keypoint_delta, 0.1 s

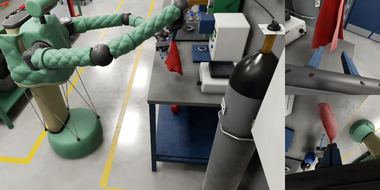R 154 627 1271, -16 97 20, -79 0 -62, 2. L 125 802 1354, 15 35 -93, -99 0 -15, 48. Camera 1813, -3 65 76, 100 5 0

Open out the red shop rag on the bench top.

R501501500496500496503500502 L504511472500500500500500500
